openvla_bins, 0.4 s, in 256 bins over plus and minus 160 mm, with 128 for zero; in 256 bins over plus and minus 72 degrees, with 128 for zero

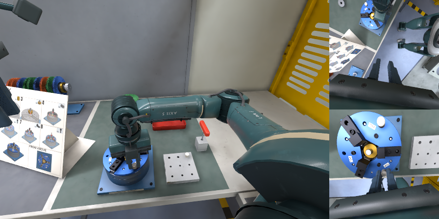R -99 175 486, 0 82 57, 96 -16 24, 15. L -248 6 231, 0 82 57, 37 53 -76, 22. Base. Head -37 34. Camera 516, 0 -82 -57

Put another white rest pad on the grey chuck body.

128 134 132 128 128 128 0 128 128 128 128 128 128 51 128 128 128 128 128
